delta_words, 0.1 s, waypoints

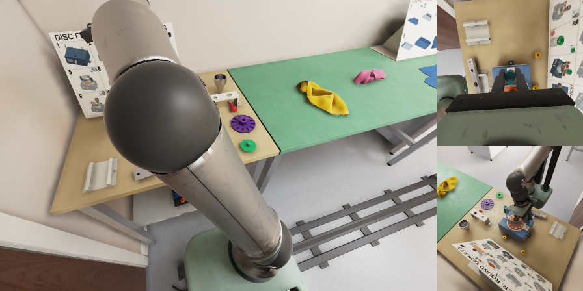R -260 310 431, -33 94 -10, -29 0 96, 21. Base. Camera 485, 0 79 62, 100 0 0

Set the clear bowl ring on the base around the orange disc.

R down 30 ccw 1 close 21 B500500500
